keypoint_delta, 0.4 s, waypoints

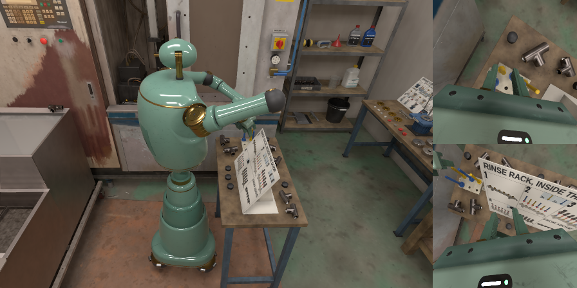R 199 814 1180, 35 91 24, 58 0 -82, 32. L 288 990 1517, 39 91 15, 36 0 -93, 30. Base. Camera 1991, 2 61 80, 100 -3 0

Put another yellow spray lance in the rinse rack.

L500538499500499501500499501 B500500500
